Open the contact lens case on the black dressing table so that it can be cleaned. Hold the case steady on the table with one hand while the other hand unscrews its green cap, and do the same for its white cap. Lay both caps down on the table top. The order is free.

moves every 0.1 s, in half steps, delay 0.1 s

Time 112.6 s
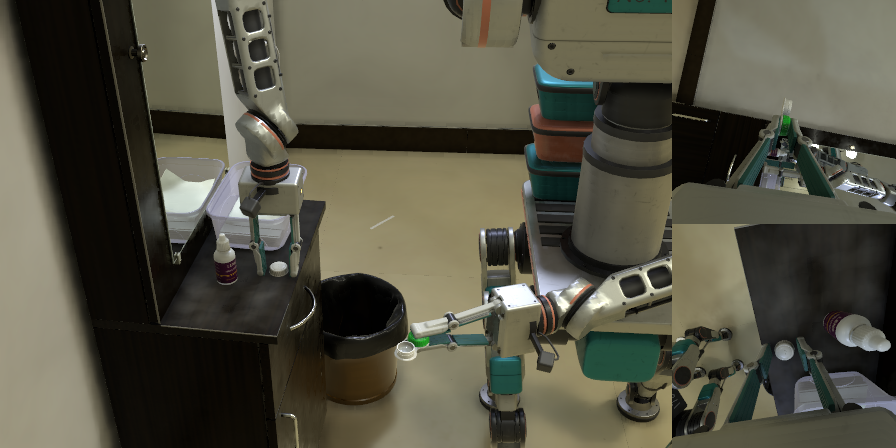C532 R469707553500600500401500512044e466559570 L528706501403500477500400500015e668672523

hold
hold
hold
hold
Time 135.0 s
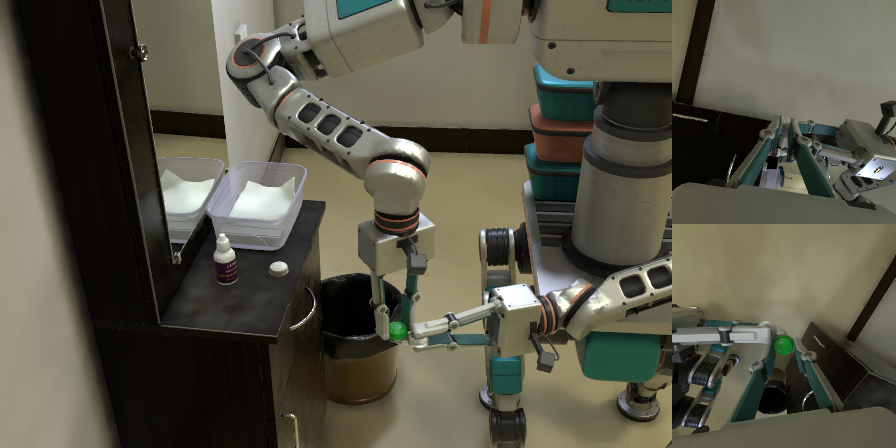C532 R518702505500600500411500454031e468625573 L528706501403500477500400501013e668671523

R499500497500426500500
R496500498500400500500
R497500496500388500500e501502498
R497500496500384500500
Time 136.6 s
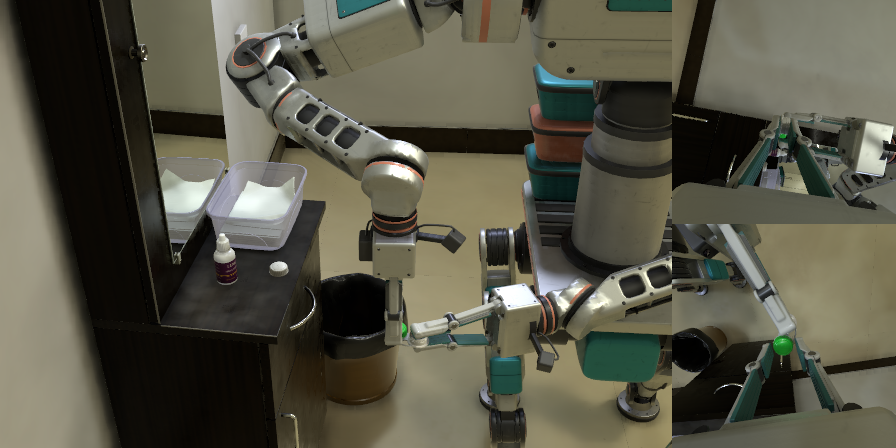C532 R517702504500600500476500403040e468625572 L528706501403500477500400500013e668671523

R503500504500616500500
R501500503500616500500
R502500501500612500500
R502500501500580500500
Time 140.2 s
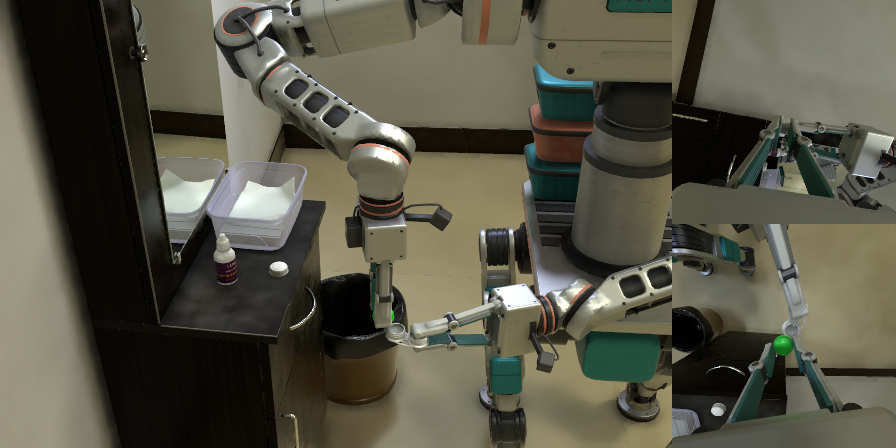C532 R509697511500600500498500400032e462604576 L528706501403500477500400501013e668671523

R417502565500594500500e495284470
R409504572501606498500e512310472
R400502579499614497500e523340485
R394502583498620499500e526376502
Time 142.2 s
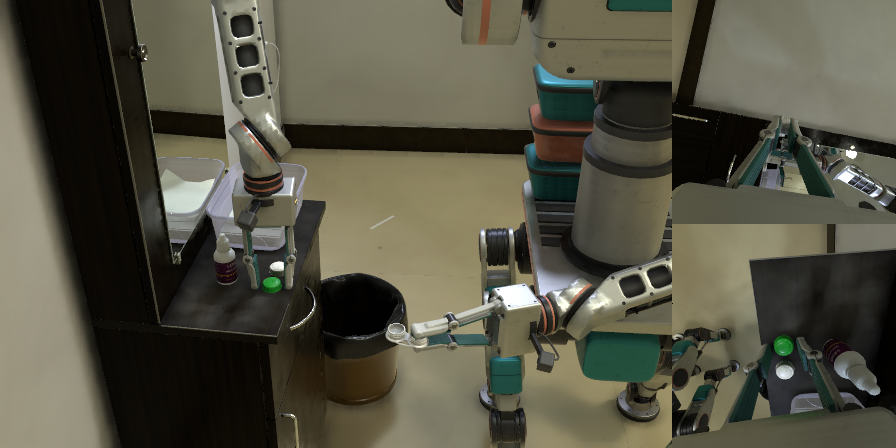C532 R467707544500600500400500503044e464563575 L528706501403500477500400500013e668671523

hold
hold
hold
hold
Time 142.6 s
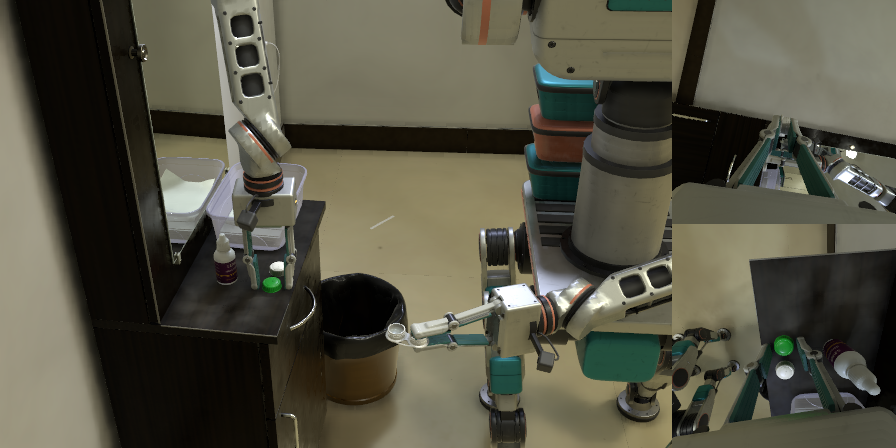C532 R467707544500600500400500503044e464563575 L528706501403500477500400500013e668671523

hold
hold
hold
hold
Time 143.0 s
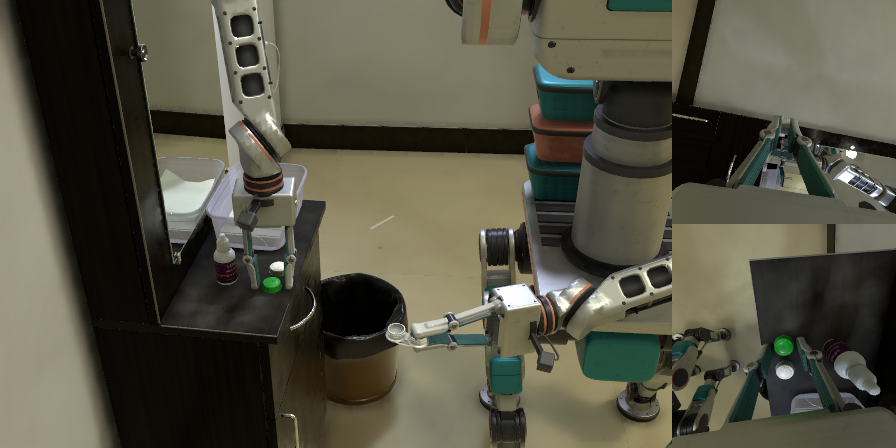C532 R467707544500600500400500503044e464563575 L528706501403500477500400500013e668671523

hold
hold
hold
R500480500
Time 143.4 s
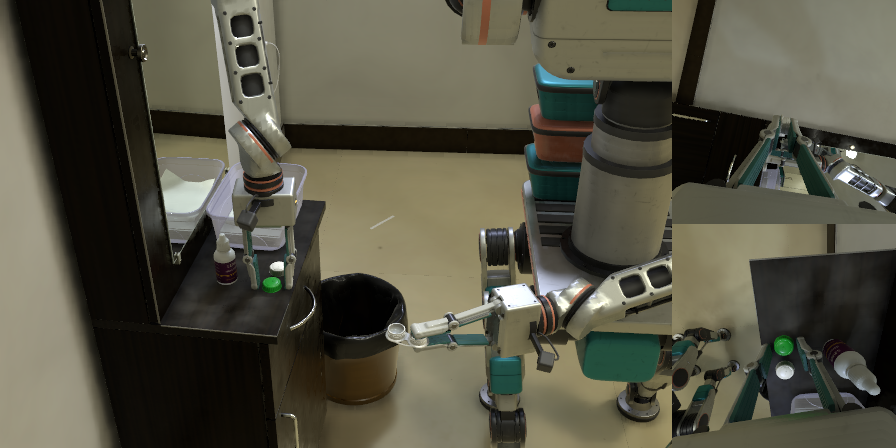C532 R467707544500600500400500503044e464563575 L528706501403500477500400500013e668671523

R504460497500498500500
R516444486500494500500
R537442472500484500496
R564456450500466500500e508482497
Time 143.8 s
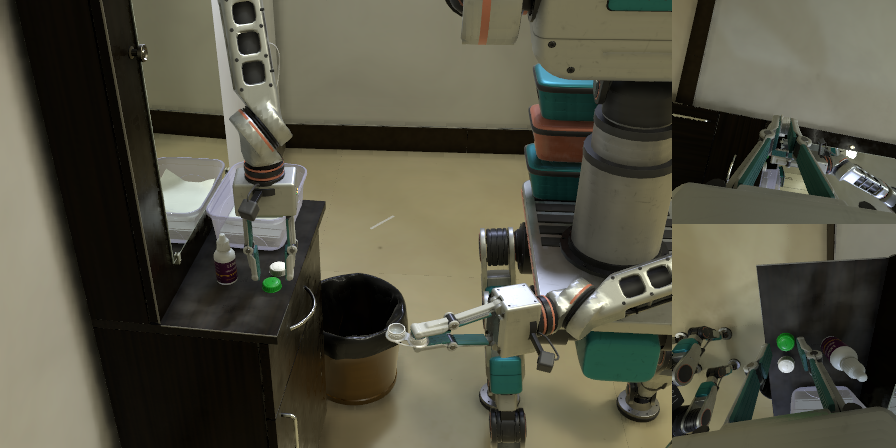C532 R470699542500600499400500500044e467556574 L528706501403500477500400500013e668671523

R587474432500450500500e496514495
R600486421500436500507e485544490
R606492417500432500500e478564486
R609492415500430500500e473584486
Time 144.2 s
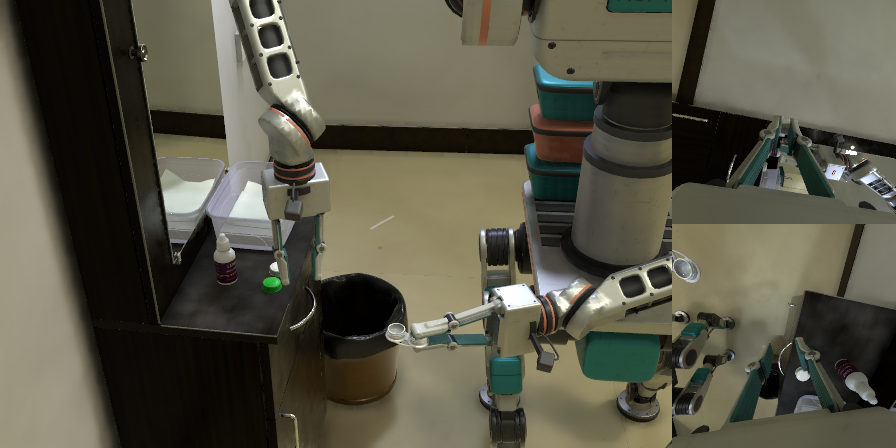C532 R485696530500600500405500468040e465560573 L528706501403500477500400500013e668671523

R609492417500430500500e471614494
R597492422500436500500
R586494430500442500500
R579494435500448500500e497704528
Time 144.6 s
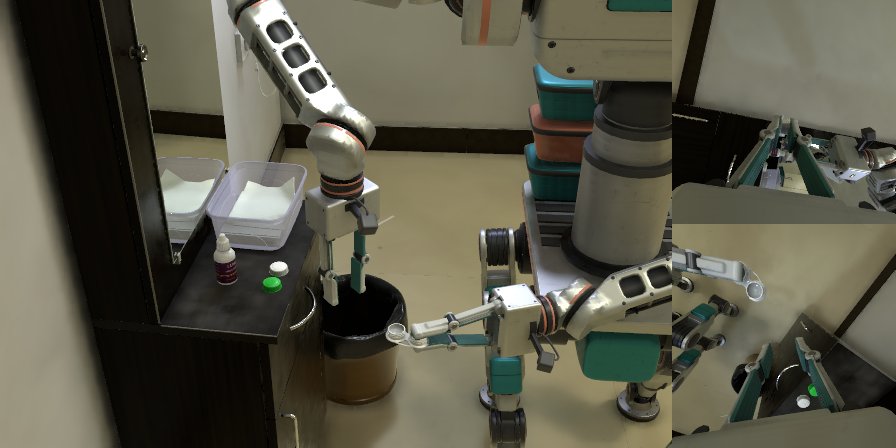C532 R502694517500600500424500435040e461582573 L528706501403500477500400500013e668671523

R580496438498452499500e520728517
R582498432498454499500e537716485
R569514446500466500500e542672472
R544530462499480502500e536618474
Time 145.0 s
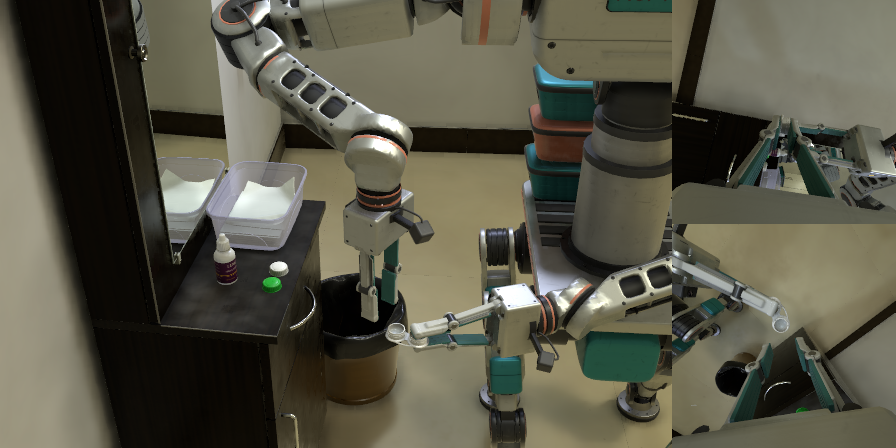C532 R515694507501600500443501418040e465616574 L528706501403500477500400500013e668671523

R523540482
R508538493
R504528497
R500518500500500500479
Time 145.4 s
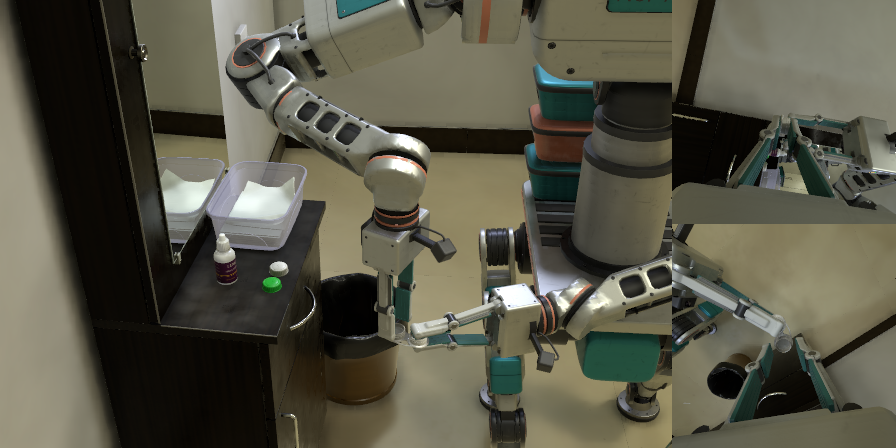C532 R518700504500600500446500416040e468626572 L528706501403500477500400500013e668671523

R500510500
hold
hold
hold
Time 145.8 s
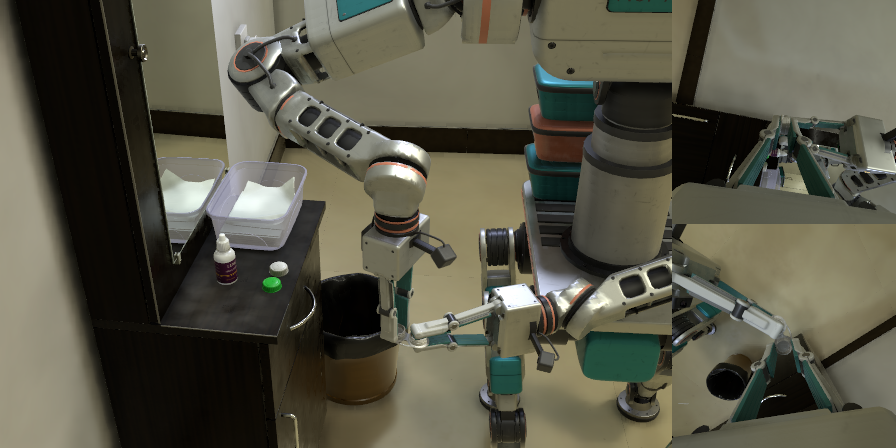C532 R518702504500600500446500416026e468627572 L528706501403500477500400500013e668671523

hold
R500500500500500500492
hold
hold
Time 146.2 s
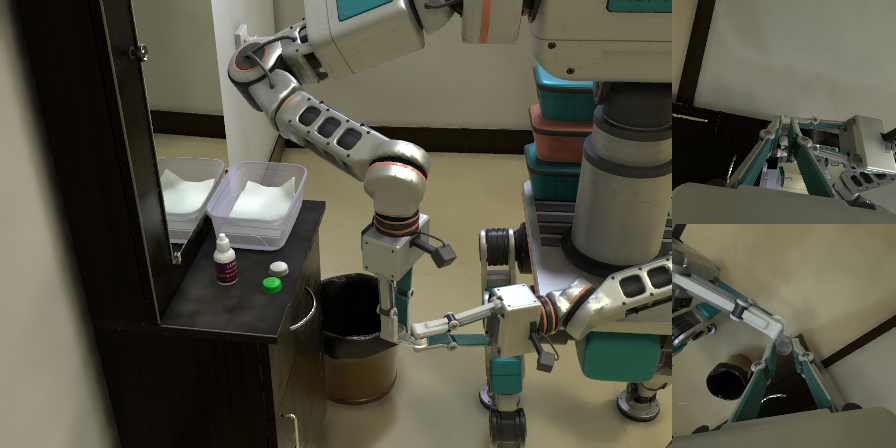C532 R518702504500600500446500416025e468627572 L528706501403500477500400500013e668671523

hold
hold
L500500500500500500527
hold
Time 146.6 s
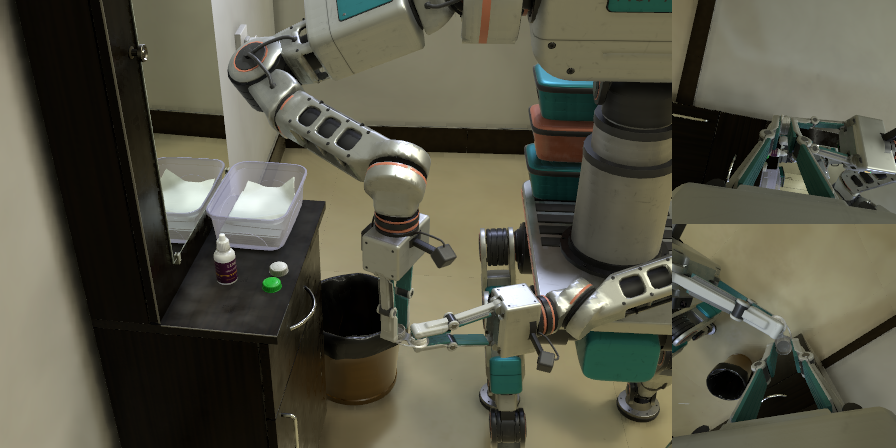C532 R518702504500600500446500416025e468627572 L528706501403500477500400500013e668671523

hold
hold
hold
hold
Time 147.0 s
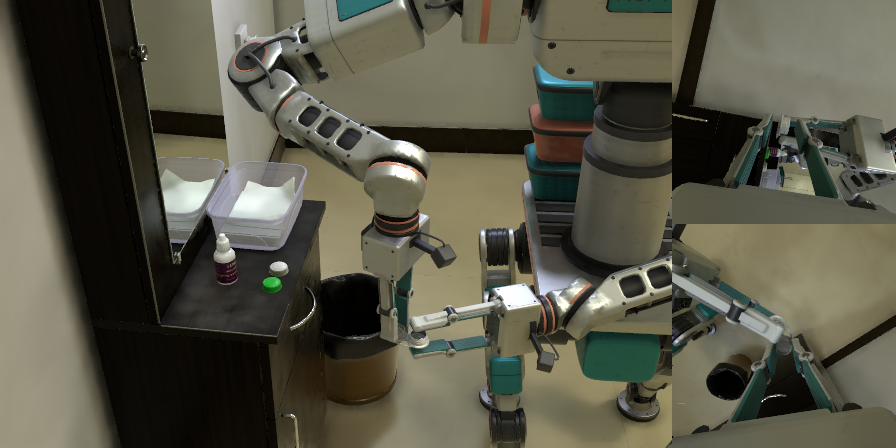C532 R518702504500600500446500416025e468627572 L528706501403500477500400500041e668671523

hold
R495500502500504500500
R486500506500510500500
R473500513500520500500
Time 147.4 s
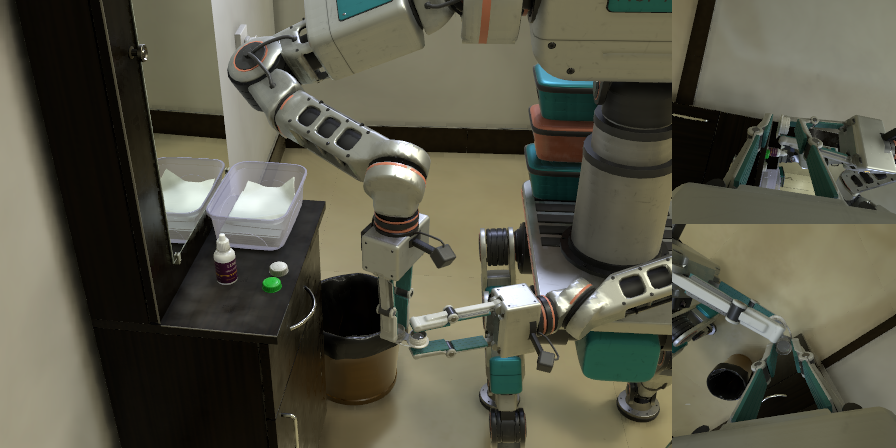C532 R517702505500600500444500417025e468626572 L528706501403500477500400500041e668671523

R459500519500530500500
R443500527500542500500
R426500534500552500500
R412500540500564500500
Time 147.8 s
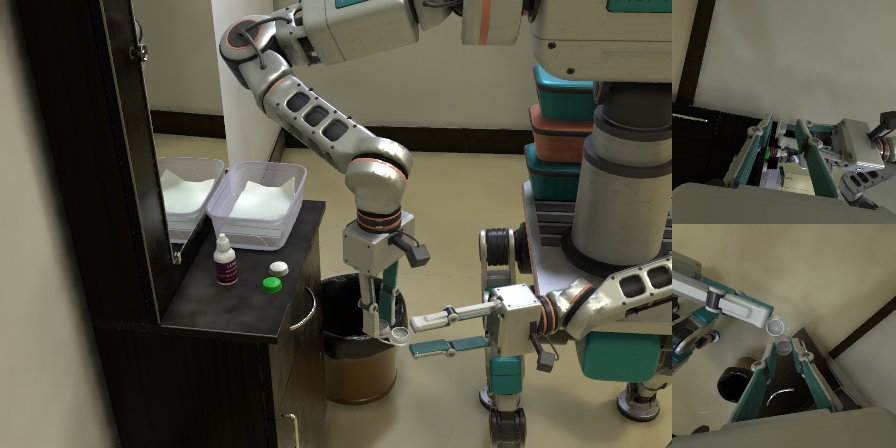C532 R508702509500600500428500431025e464614577 L528706501403500477500400500041e668671523

R403500544500572500500
R395500547500578500500e490288454
R389498548500582500500e504310453
R381496551498586499500e516350470
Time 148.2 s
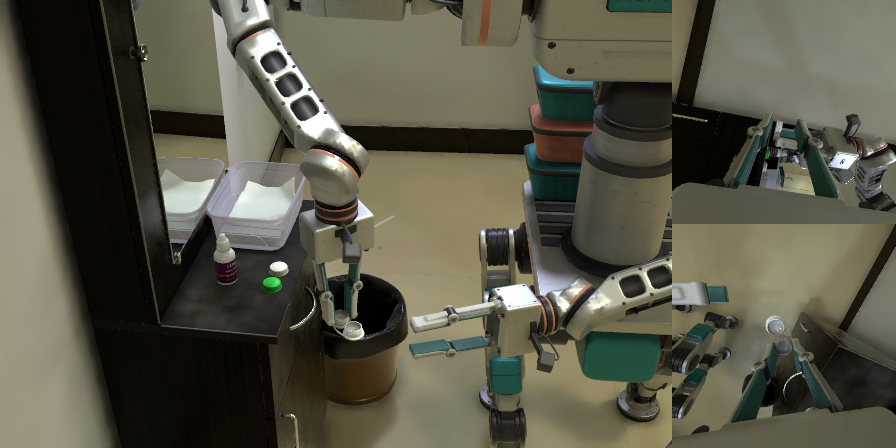C532 R492702517500600501405500468025e461581572 L528706501403500477500400500041e668671523

R379496550497586501500e518388487
R385496548499582502500e516420495
R396498545499576502500
R411502542500566500500
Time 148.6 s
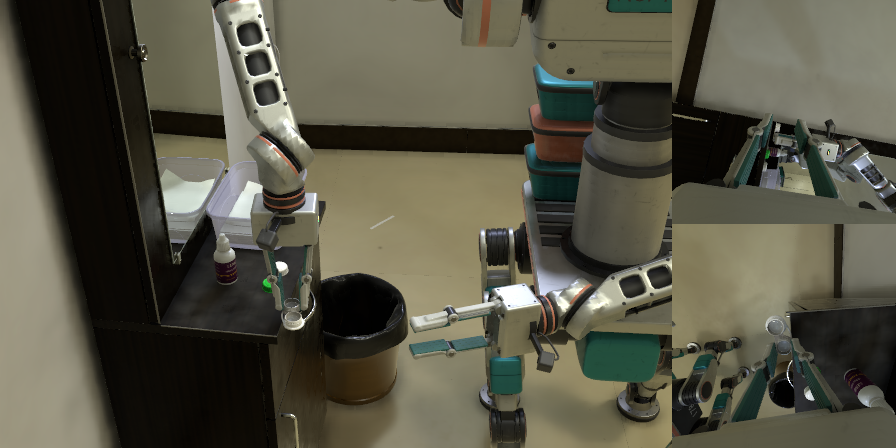C532 R473702525500600500401500515025e463566570 L528706501403500477500400500041e668671523

R426504534500554500500
R444506525500542500500
R459508519500530500500
R474510511502518501500
